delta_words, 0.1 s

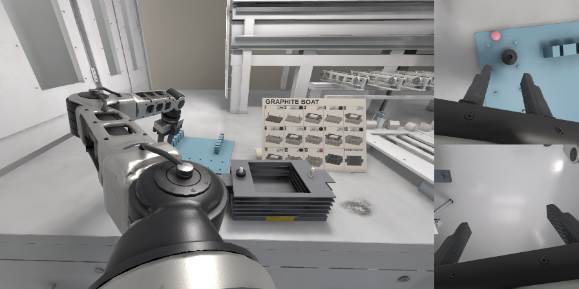R 244 237 -603, 0 100 0, -23 0 97, 110. L -219 338 656, -33 92 21, 52 -1 85, 44. Base. Head 77 28. Camera 1260, 0 47 88, 100 0 0

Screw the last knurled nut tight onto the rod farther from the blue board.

R right 0 tipaway 0 L left 23 down 24 away 20 tipaway 1 cw 1 tipleft 2 B500500500 E499500
